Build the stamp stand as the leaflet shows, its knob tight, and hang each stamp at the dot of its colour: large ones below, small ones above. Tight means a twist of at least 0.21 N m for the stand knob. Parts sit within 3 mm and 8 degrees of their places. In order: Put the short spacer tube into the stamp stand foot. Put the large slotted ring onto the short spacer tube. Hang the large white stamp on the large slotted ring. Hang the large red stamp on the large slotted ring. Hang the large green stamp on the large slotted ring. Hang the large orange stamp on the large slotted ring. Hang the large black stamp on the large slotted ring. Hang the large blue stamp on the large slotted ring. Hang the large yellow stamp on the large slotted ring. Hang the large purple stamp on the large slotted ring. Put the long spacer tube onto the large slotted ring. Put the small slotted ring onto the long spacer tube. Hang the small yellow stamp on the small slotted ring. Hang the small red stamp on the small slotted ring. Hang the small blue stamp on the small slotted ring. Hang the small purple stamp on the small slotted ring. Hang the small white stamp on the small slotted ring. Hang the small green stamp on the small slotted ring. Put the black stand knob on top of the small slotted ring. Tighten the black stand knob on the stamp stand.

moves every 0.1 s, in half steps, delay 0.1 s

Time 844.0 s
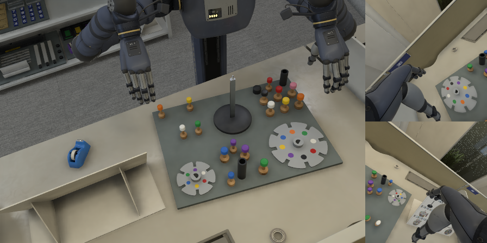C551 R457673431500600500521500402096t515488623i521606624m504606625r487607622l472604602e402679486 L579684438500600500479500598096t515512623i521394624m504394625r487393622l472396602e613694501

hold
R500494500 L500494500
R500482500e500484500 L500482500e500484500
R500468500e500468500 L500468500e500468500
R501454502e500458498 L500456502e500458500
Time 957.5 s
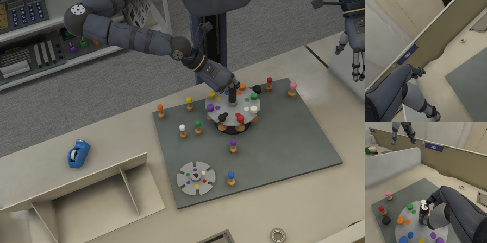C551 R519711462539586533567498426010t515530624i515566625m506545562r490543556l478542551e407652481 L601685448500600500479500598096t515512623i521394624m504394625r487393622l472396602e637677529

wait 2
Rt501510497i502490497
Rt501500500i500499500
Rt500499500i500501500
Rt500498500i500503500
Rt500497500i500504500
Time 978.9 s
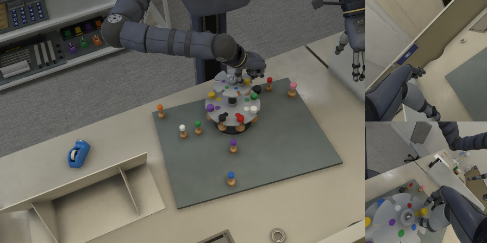C551 R531703460501600499583499556018t515524624i515570626m507543572r490540565l478540558e437651466 L601685448500600500479500598096t515512623i521394624m504394625r487393622l472396602e637677529

R524460535500518500500r500500501e504464501
R538480553500530500500e506464501
R543510560500534500500e515470500
R543538560502536500500e521480497
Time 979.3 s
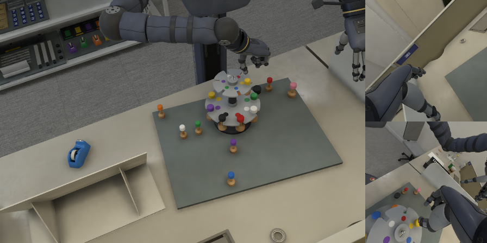C551 R537697468501600499591500542017t515524624i515570626m506543574r490540566l478540559e439643466 L601685448500600500479500598096t515512623i521394624m504394625r487393622l472396602e637678529

R541556558502536500500e532478496
R541566558500536500500e547474495
R541572558500538500500e564486493
R539574557500536500500e566514490
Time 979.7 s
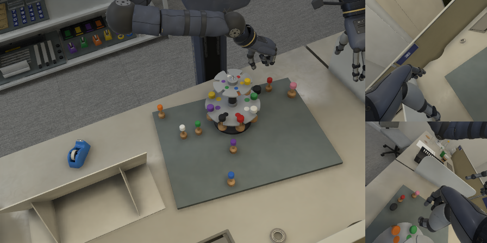C551 R547710481500600499599501516017t515524624i515570626m506543574r490540566l478540559e450639465 L601685448500600500479500598096t515512623i521394624m504394625r487393622l472396602e637678529

R539574559500536498500e565550489
R538574555500534498500
R534570546500532498500
R527558532500524500500
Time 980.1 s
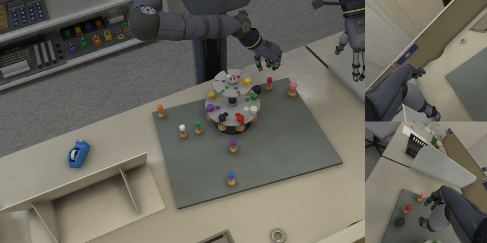C551 R554724492500600500600500493017t515524624i515570626m506543574r490540566l478540559e460649463 L601685448500600500479500598096t515512623i521394624m504394625r487393622l472396602e637678529

R514544518500512500500
R504528507
R500516500498502500500
R499508498
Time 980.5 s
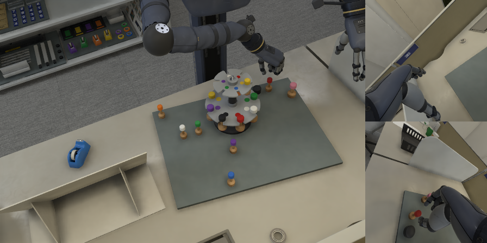C551 R558734497500600500598500483017t515524624i515570626m506543574r490540566l478540559e466661464 L601685448500600500479500598096t515512623i521394624m504394625r487393622l472396602e637678529

hold
hold
hold
R500516502
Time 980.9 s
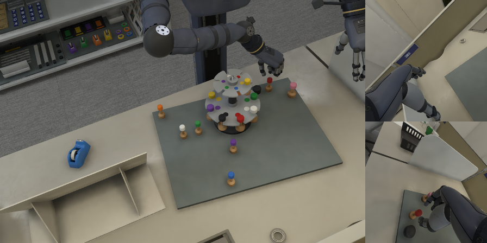C551 R558735497500600500598500482017t515524624i515570626m506543574r490540566l478540559e466663464 L601685448500600500479500598096t515512623i521394624m504394625r487393622l472396602e637678529

R500530502502500499500e501518502
R500530500
R500522500
R500514500
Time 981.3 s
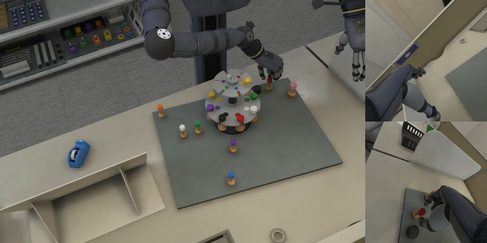C551 R558741497500600501598500482017t515524624i515570626m506543574r490540566l478540559e466666465 L601685448500600500479500598096t515512623i521394624m504394625r487393622l472396602e637678529

R500508500
hold
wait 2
Rt500505500i500493500
hold
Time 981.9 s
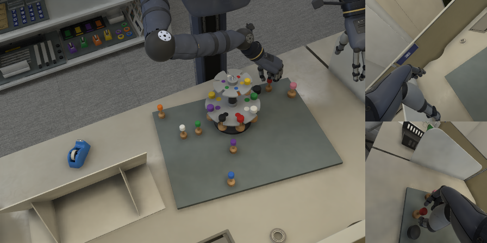C551 R558742497500600501598500482017t515524624i515569626m506543574r490540566l478540559e466667465 L601685448500600500479500598096t515512623i521394624m504394625r487393622l472396602e637678529

Rt500505500i500493499
Rt500504500i500493499
Rt500504500i500494500
Rt500502499i500498499
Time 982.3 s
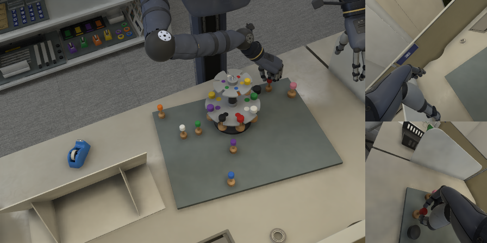C551 R558742497500600501598500482008t515529625i515562625m506543574r490540566l478540559e466667465 L601685448500600500479500598096t515512623i521394624m504394625r487393622l472396602e637678529

Rt501507497i501493497m500500499r500501498l501500499
Rt501513496i502488495m500500497r500500497l501500497
R500492506t501514496i502487496r500500497
R504474516m500500497r500500497
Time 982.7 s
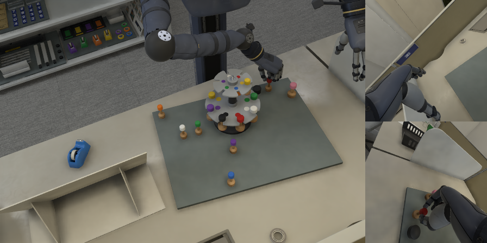C551 R558742497500600501598500482007t515530624i516560625m506544572r490540564l479540557e466667465 L601685448500600500479500598096t515512623i521394624m504394625r487393622l472396602e637678529

R494450509m500500497r500500497l500500498
R470430486m500500497r500500497l500500498
R453422466m500500497r500500497l500501498e444422492
R444424453
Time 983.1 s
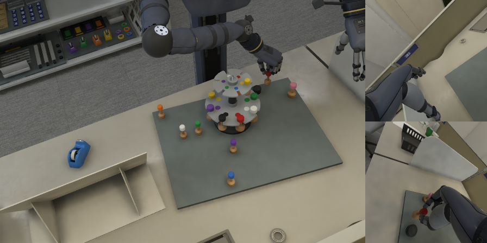C551 R554730496501600500598500482007t515530624i516560625m506544569r490540560l479540555e459656463 L601685448500600500479500598096t515512623i521394624m504394625r487393622l472396602e637678529

R443426447500500502500t501514496m500500497r500501497l500501498
R445426447
R447428450m500500497l500501498
R448432452m500500497r500501499
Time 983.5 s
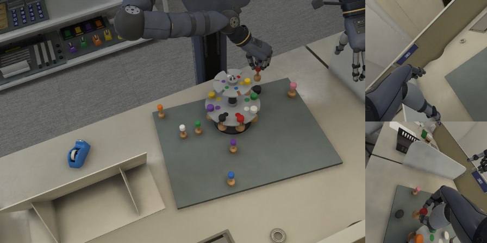C551 R542714485500600500598500482007t515530624i516560625m506544566r490541557l478541552e442640466 L601685448500600500479500598096t515512623i521394624m504394625r487393622l472396602e637678529

R456448460
R468470469
R479488476m500501499r499501499e479488511
R489496485e486490507
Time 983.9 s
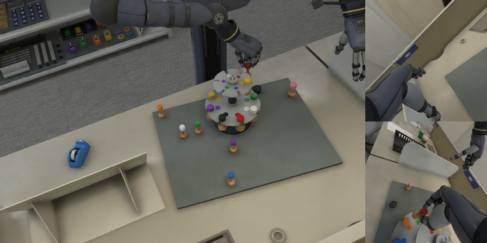C551 R533704477500600500598500482007t515530624i516560625m506544563r490542557l478542551e432634470 L601685448500600500479500598096t515512623i521394624m504394625r487393622l472396602e637678529

R495500495
hold
hold
hold
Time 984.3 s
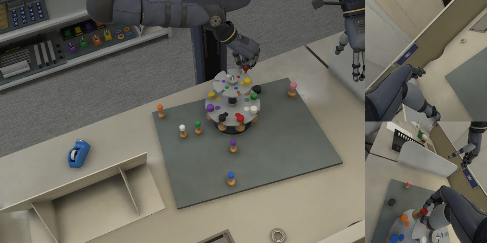C551 R532704476500600500598500482007t515530624i516560625m506545562r490542556l478542551e431634470 L601685448500600500479500598096t515512623i521394624m504394625r487393622l472396602e637678529

R498500500499500498500
R496500499497500495500
R489500493
R485500486
